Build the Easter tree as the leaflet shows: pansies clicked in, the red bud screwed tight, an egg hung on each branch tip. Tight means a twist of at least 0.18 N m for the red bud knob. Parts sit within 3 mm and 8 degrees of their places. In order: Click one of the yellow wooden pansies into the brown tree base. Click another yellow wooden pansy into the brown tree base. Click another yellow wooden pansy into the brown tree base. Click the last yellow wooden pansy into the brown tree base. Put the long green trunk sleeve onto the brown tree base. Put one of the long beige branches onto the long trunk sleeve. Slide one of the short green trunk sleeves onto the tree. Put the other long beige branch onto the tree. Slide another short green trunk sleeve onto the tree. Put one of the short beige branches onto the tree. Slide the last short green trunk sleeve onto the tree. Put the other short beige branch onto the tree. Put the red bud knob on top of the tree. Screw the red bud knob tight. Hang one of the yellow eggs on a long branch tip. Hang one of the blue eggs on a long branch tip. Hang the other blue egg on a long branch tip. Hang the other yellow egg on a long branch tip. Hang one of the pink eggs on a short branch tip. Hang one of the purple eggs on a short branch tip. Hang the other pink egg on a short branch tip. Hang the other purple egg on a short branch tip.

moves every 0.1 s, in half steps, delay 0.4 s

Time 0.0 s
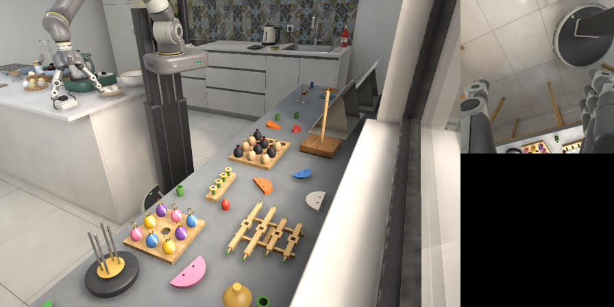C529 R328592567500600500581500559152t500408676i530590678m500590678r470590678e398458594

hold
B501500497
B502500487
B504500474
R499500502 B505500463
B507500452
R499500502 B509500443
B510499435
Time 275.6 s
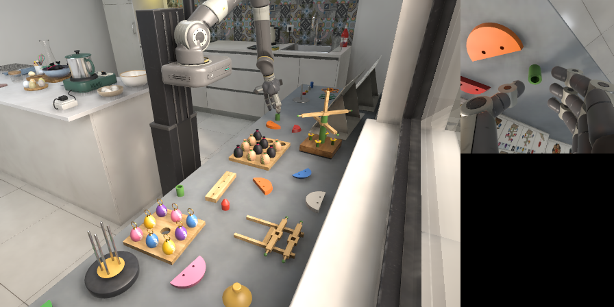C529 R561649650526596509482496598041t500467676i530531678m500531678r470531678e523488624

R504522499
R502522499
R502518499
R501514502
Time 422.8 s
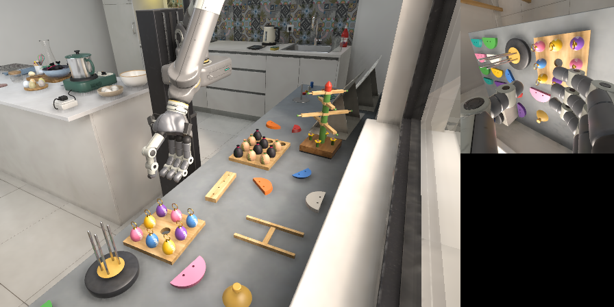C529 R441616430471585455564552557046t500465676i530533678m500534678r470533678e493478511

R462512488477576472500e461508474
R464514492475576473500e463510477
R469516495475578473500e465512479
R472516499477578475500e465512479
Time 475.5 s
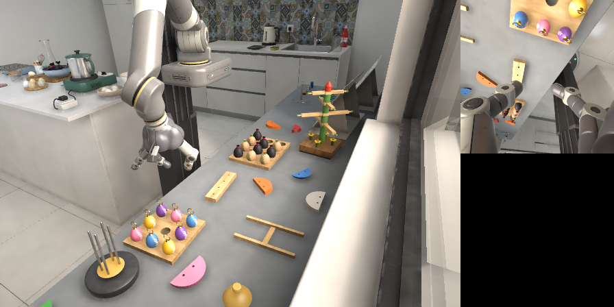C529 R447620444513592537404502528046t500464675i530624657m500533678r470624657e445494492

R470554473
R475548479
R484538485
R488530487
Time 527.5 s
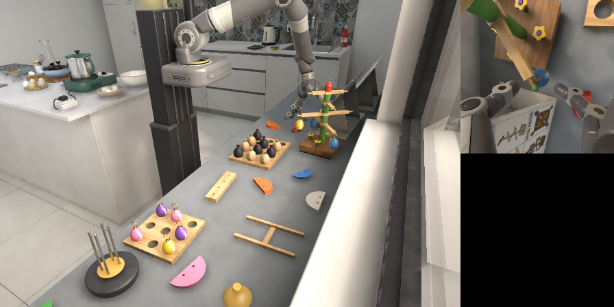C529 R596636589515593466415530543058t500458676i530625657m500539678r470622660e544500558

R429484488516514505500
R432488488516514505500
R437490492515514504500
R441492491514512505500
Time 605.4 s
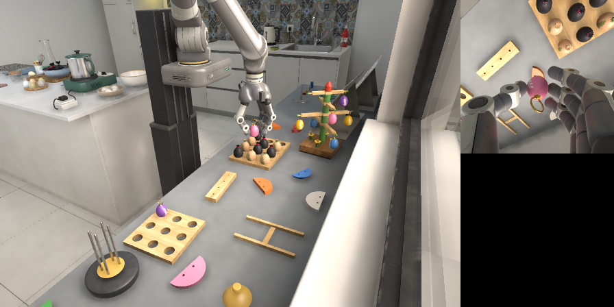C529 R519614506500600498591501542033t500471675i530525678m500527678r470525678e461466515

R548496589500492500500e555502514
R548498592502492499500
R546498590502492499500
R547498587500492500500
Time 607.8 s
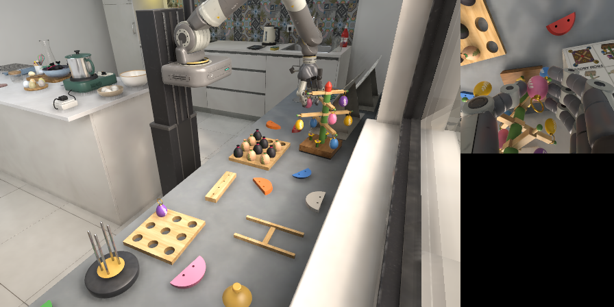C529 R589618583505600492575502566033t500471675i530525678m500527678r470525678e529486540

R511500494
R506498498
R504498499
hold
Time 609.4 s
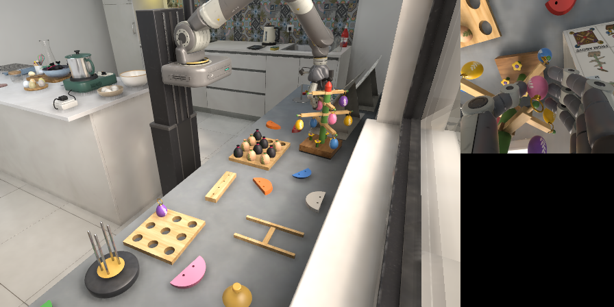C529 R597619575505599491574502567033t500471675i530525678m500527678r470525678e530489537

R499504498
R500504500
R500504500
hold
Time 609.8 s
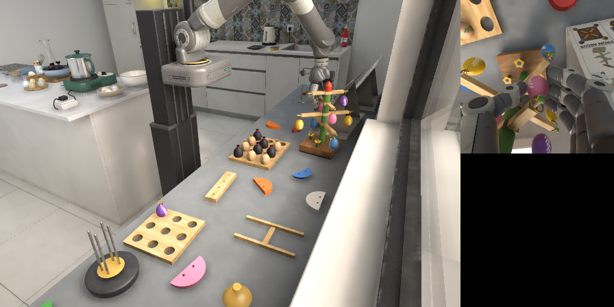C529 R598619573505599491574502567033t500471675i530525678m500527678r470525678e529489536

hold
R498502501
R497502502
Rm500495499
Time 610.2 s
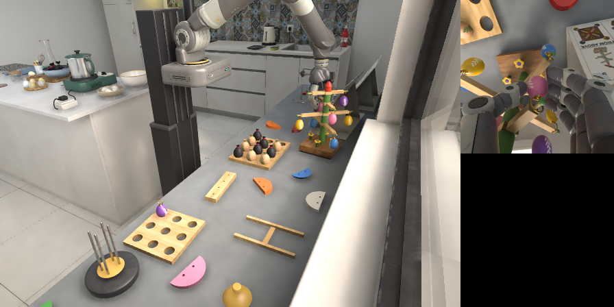C529 R598620573505599491574502567033t500471675i530525678m500527678r470525678e530489536

hold
hold
Rt500501500m500498499
Rt500501500m500501500
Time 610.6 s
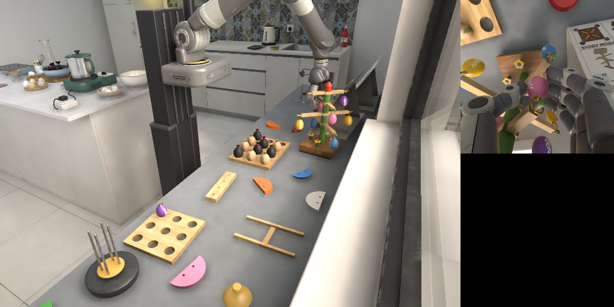C529 R597620573505599491574502567033t500471675i530525678m500527678r470525678e530489536

Rt500498500i500502500m500502500r500502500
Rt500497500i500503500m500503500r500503500
Rt500495500i500505500m500504500r500505500
Rt500494500i500507500m500506500r500507500
Ri500506500m500504500r500506500
hold
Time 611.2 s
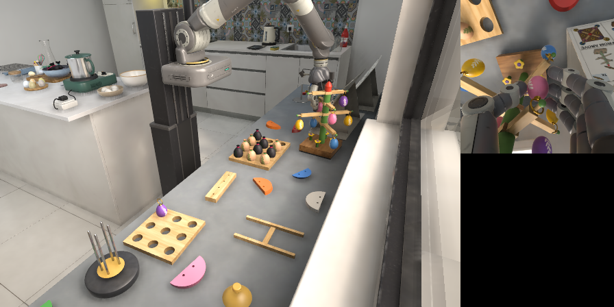C529 R597620573505599491574502567035t500471676i530526678m500529678r470526678e530489536

Ri500502500r500502500
hold
hold
hold
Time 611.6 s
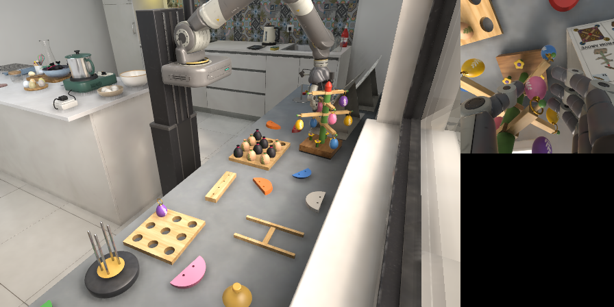C529 R597620573505599491574502567046t500465676i530533678m500534678r470533678e530489536

hold
hold
R498494501
R495488504
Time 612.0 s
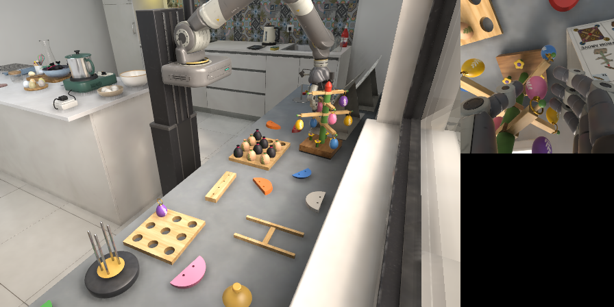C529 R597620573505599491574502567047t500464676i530534678m500534678r470534678e530489536

R490478510
R487468517
R483458520
R475452523e478470504
R467444529
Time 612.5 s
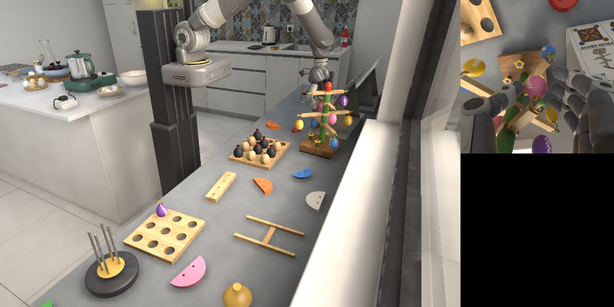C529 R597618574505599491574502567047t500464676i530534678m500534678r470534678e528487537

R457442532501502502500
R439452518502506503500
R422470495505512504500
R410490472508516504500
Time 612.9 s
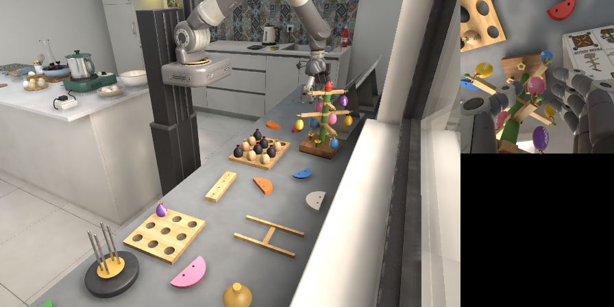C529 R592609579506599491574502567047t500464676i530534678m500534678r470534678e523479538

R406504457508516504500e435470469
R410510449506518505500e435476469
R418510443505518504500e435478473
R427514432504518502500e437480475
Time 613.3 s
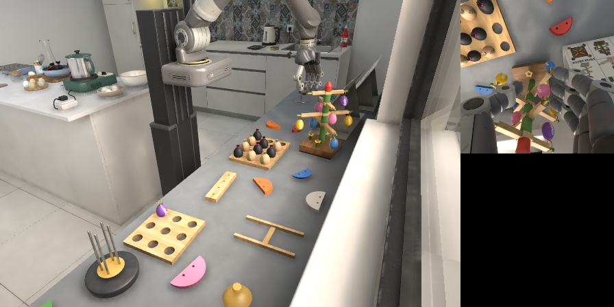C529 R575600580504600494579500561047t500464676i530534678m500534678r470534678e510469537

R435516421502518503500e441484477
R444514417501518502500e445486479
R450512415500516500500e446488480
R450512412500516500500
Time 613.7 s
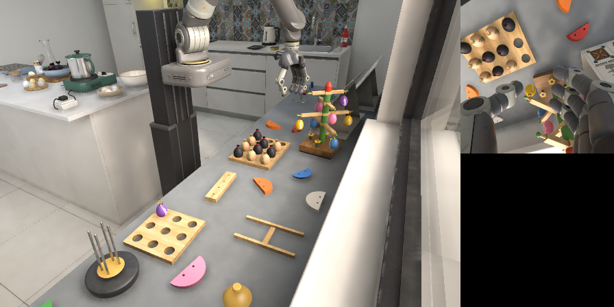C529 R559602570502600497586499552047t500464676i530534678m500534678r470534678e496463532

R449516411498518501500
R451518410498518501500
R455520412497516500500
R454518410499516498500e457504479
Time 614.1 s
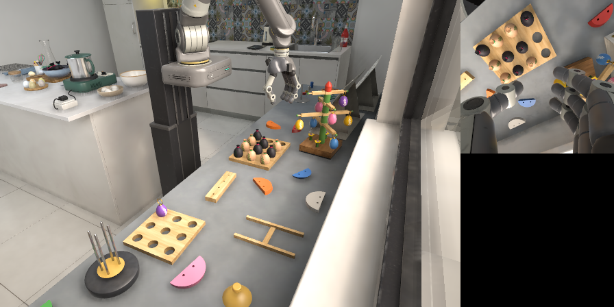C529 R546605551502600498592499540047t500464676i530534678m500534678r470534678e483461527

R454514410500516500500e455506476
R452512411498518501500e457506479
R452514414497518500500e460508480
R445516416499518498500
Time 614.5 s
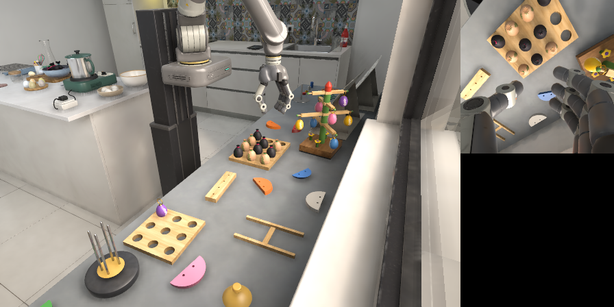C529 R534609529502600498596499526047t500464676i530534678m500534678r470534678e473461524

R441516417500516500500
R436518420498516501500
R434520424498518501500
R431518427498516501500
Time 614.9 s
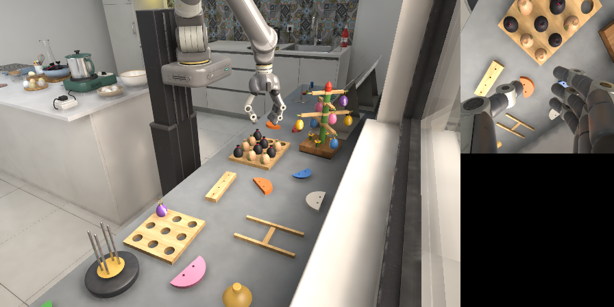C529 R524612512502600497599498515047t500464676i530534678m500534678r470534678e463463518

R429516428500516500500e453516483
R426518433500516500500e448518484
R421520437498516501500e451518487
R417518442498516501500
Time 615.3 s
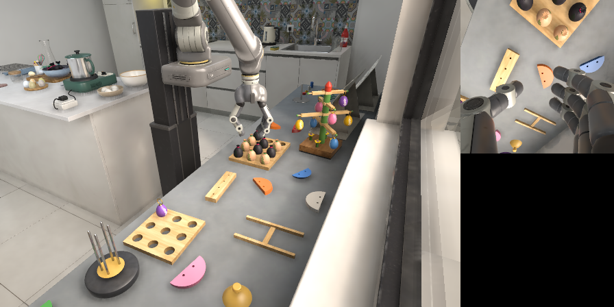C529 R509616495502600497600498502047t500464676i530534678m500534678r470534678e454466515

R416516443500516500500
R417518445500516500500
R417520442501516502500
R420520442501516502500
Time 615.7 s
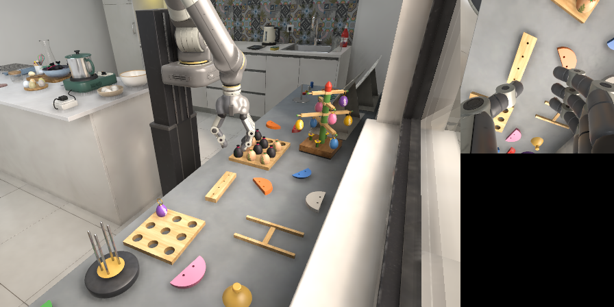C529 R492620481501600498599498490047t500464676i530534678m500534678r470534678e442470512

R420520442501516502500
R418518443500516500500e451532491
R418518443498516501500e451532494
R418518446500514503500
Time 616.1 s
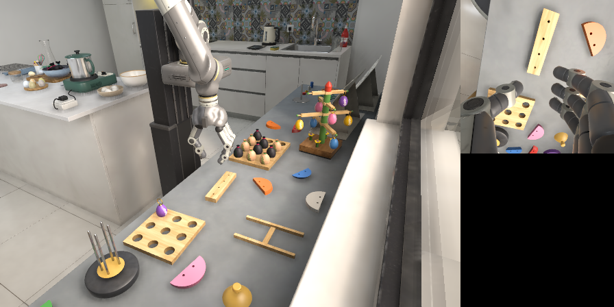C529 R474625468501600499597499477047t500464676i530534678m500534678r470534678e432475510

R423520450501514502500
R432526455500512500500
R440532462498508501500
R453536470498504501500
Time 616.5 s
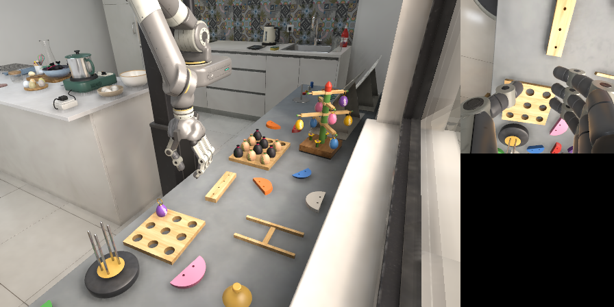C529 R455629456500600499594499466047t500464676i530534678m500534678r470534678e421483508

R466538478
R474536485
R481530487
R487520492
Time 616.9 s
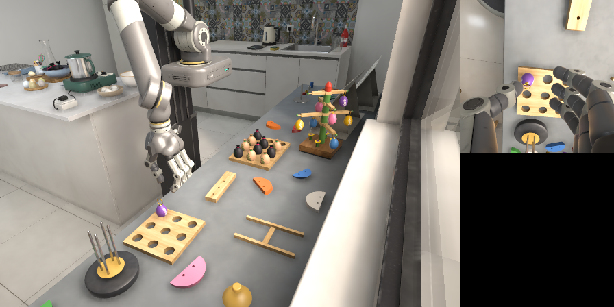C529 R441635447500600500591500459047t500464676i530534678m500534678r470534678e415491505

R492512496
hold
R500500500500502500500
hold
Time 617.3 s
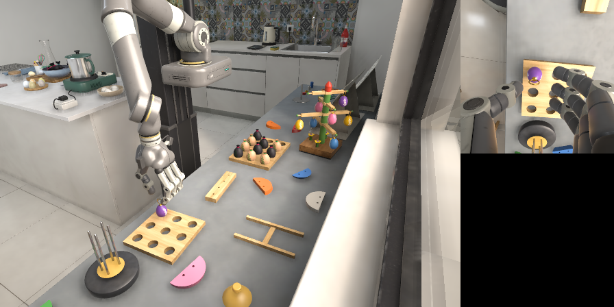C529 R435643443500600500591500459047t500464676i530534678m500534678r470534678e413497502

hold
R501504502
R501510502
R500518503
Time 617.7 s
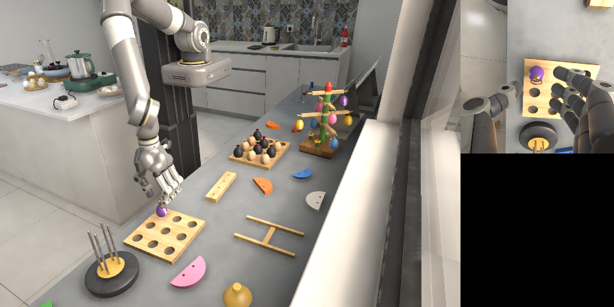C529 R434643443500600500591500458047t500464676i530534678m500534678r470534678e413498502

R500524503
R500532503e494524489
R498538504
R498538504
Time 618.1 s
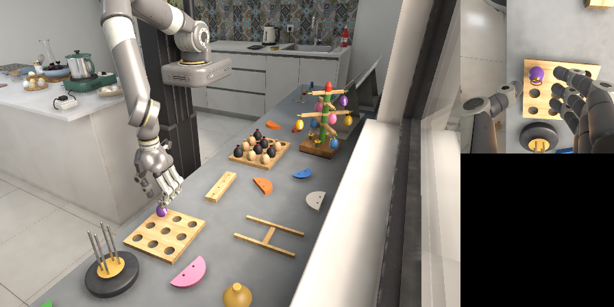C529 R435645443500600500591500458047t500464676i530534678m500534678r470534678e413499501

R500530500
R500522500
R500518503
R501514502
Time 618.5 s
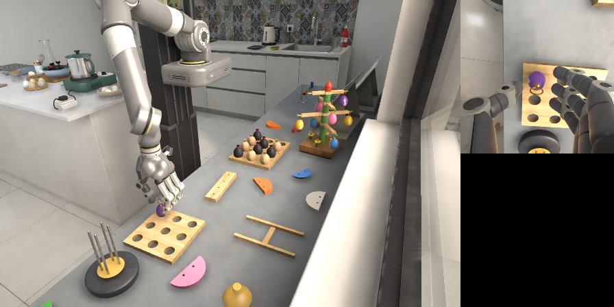C529 R434654444500600500591500458047t500464676i530534678m500534678r470534678e412505498

R502508499
hold
hold
hold
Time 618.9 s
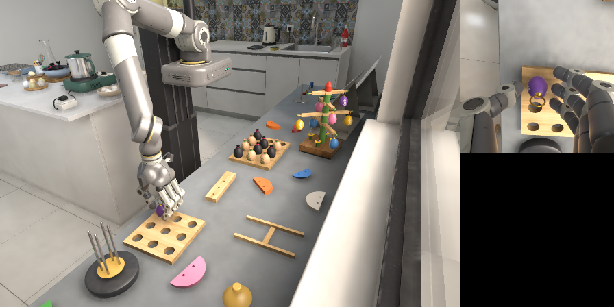C529 R434658444500600500591500458047t500464676i530534678m500534678r470534678e413508497

Rt500504500i500495500m500494499r500495500
R500500500
Rt500504500m500494500
Rt500504500i500495500m500495500r500495500
Rt500504500
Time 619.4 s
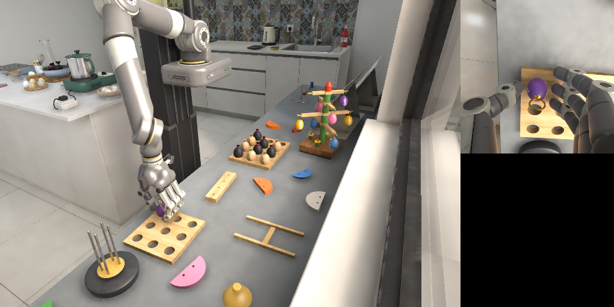C529 R434658444500600500591500458046t500464676i530533678m500534678r470533678e413508497

Rt500501500i500500501m500499500r500500501
Rt500503500i500499500m500499500r500499500
Rt500502499
Rt500504499i500498499m500497499r500498499
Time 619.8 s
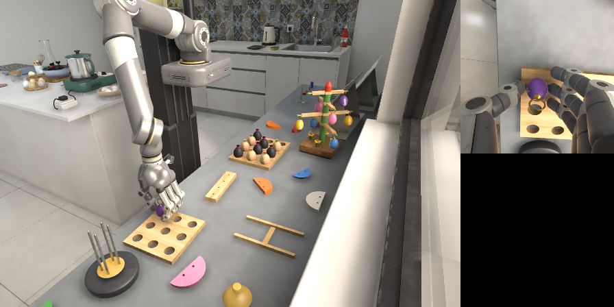C529 R434658444500600500591500458035t500469676i530528678m500527678r470528678e413508497

hold
Rm500496499
hold
hold
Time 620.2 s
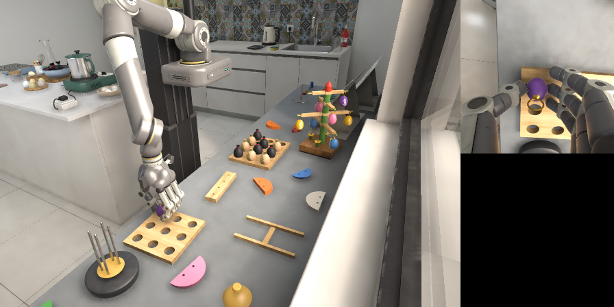C529 R434658444500600500591500458033t500471675i530526678m500527678r470526678e413508497

R500492500
R500482500
R500468500
R500456500
R500440503
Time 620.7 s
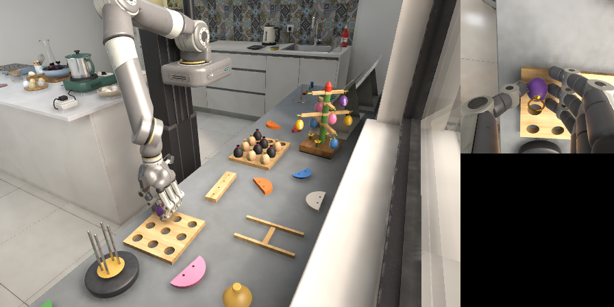C529 R434658444500600500591500458033t500471675i530526677m500527678r470526677e413507497

R502428506500498500500e494452532
R520424517500490500500e499446533
R540430530500482500500
R561448542500476500500
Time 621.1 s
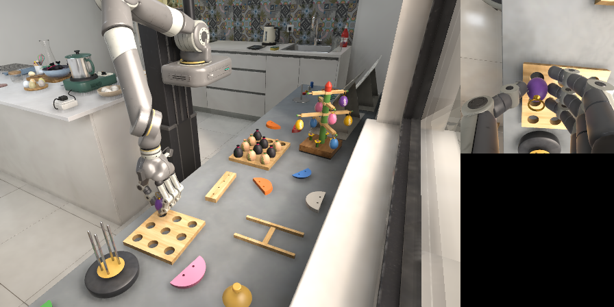C529 R434648444500600499591500458033t500471675i530526677m500527678r470526677e413500500

R574464553503472500500
R576470556503470500500
R577472557500468500500
R578472559500468500500e531466515
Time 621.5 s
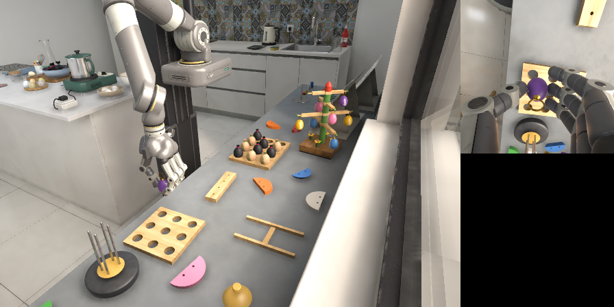C529 R443633450500600499595500469032t500471675i530526677m500527678r470526677e416487507

R578472559502468499500
R577474557502470499500
R579474556500470500500
R579472556500468500500
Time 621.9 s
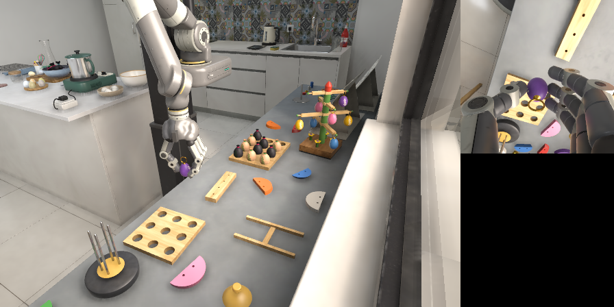C529 R460627463500600498600500493032t500471675i530526677m500527678r470526677e424478510

R577470557500468500500e532478513
R576470559502468499500
R574472560502468499500
R573476563500468500500
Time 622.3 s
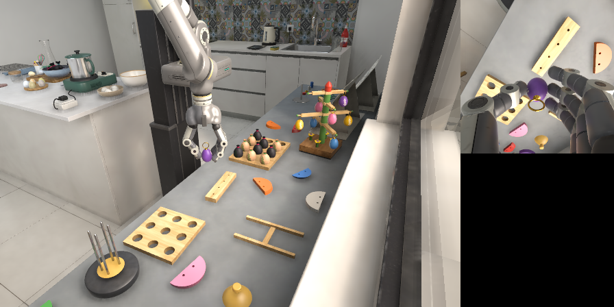C529 R479620477500600498598501520032t500471675i530526677m500527678r470526677e433471513

R573478563500466500500
R573480563502466499500
R573480563503466500500e533496501
R573482563500464500500e536498498
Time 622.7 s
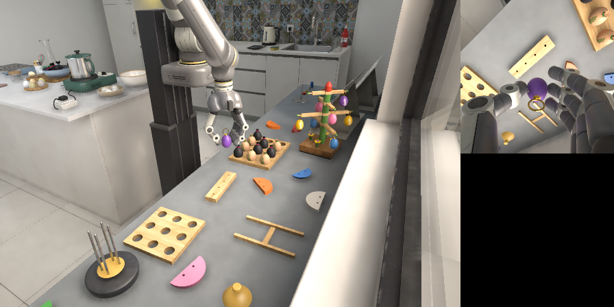C529 R494615488500600498591501541032t500471675i530526677m500527678r470526677e441466516

R575482564500464500500e540498498
R572486564500466500500e542500496
R567490565500466500500
R565490564502464499500
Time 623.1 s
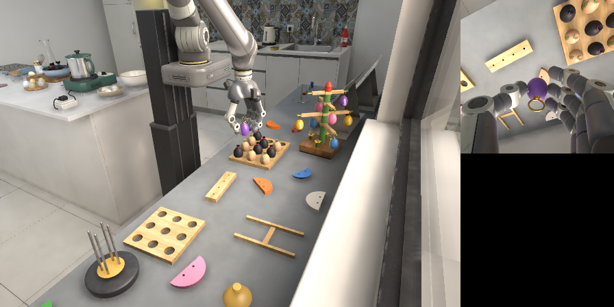C529 R510610502500600498577501564032t500471675i530526677m500527678r470526677e450464517

R565490564502464499500
R563492563500464500500
R563494563500464500500e552514489
R562496561500466500500e553518488
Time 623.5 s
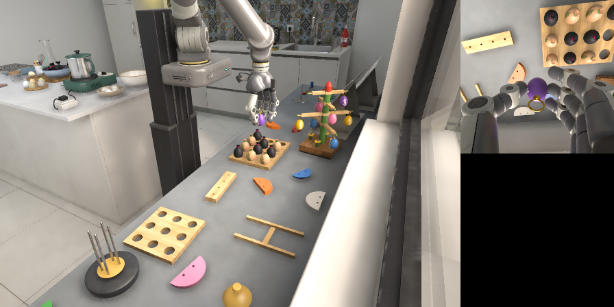C529 R528607517501600498554502584032t500471675i530526677m500527678r470526677e460464517

R558498562500466500500
R557496560500468500500
R554492557500470500500
R551492552502472499500
